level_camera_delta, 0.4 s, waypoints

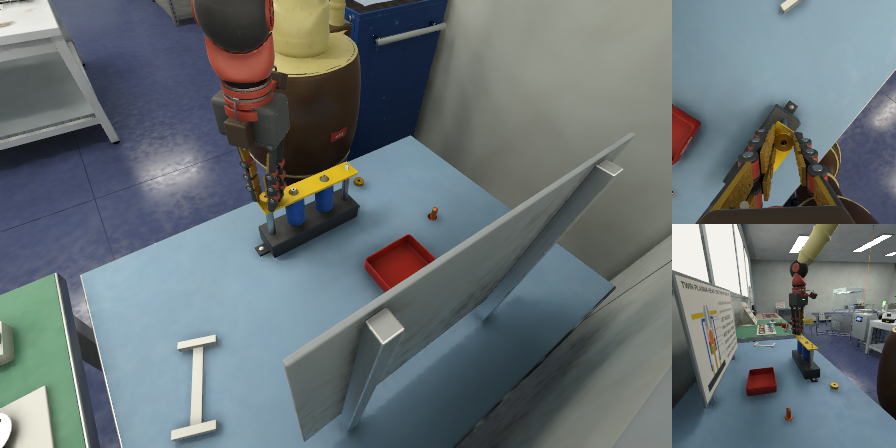R -106 406 408, 0 100 0, -95 0 30, 23. Camera 1377, 3 76 64, 100 -4 0

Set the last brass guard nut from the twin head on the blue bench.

R501498500501402500491
